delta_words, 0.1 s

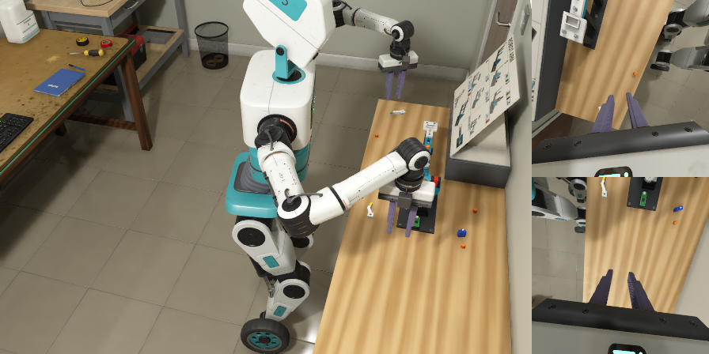R 311 1046 944, 0 100 0, 95 0 -30, 35. L 431 1103 1667, 0 100 1, -98 0 -20, 29. Base. Camera 2110, -3 67 74, 100 4 0

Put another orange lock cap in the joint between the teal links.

R right 0 L left 17 down 25 near 13 cw 4 open 1 B500500500
